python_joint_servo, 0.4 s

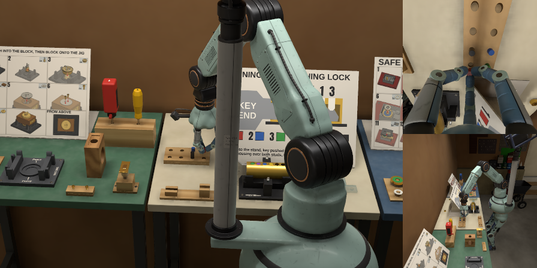R joints -33 42 99 -4 36 62, 435 288 56, 0 0 -100, 90 -44 0, 7, tips 0 -12 146, 10 6 145, -9 6 145. Torso joints 318. Base. Camera -1268 193 1163, 85 5 -53, 7 -100 1
arm.servo_j([-0.577, 0.725, 1.722, -0.068, 0.630, 1.085])
arm.gripper.move(0.007)
arm.move_thumb(0.000, -0.012, 0.146)
arm.move_index(0.010, 0.006, 0.145)
arm.move_middle(-0.009, 0.006, 0.145)
torso.move(0.318)
base.move(0.000, 0.000, 0.000)

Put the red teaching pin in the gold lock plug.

arm.servo_j([-0.572, 0.579, 1.847, -0.066, 0.650, 1.023])
arm.gripper.move(0.000)
arm.move_thumb(0.000, -0.003, 0.141)
arm.move_index(0.000, 0.000, 0.138)
arm.move_middle(0.001, 0.000, 0.138)
